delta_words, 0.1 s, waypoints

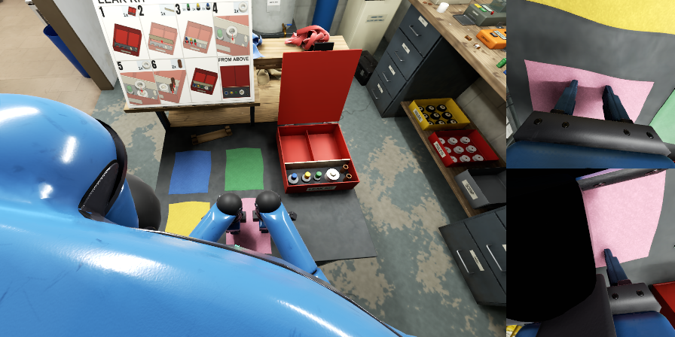R 44 811 220, 0 100 0, -3 0 100, 51. L -71 811 213, -1 100 0, -4 0 100, 47. Base. Head 26 60. Camera 825, 0 87 50, 100 0 0

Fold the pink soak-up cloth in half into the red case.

R down 3 tipaway 0 L down 2 tipaway 0 B501500500 E499500
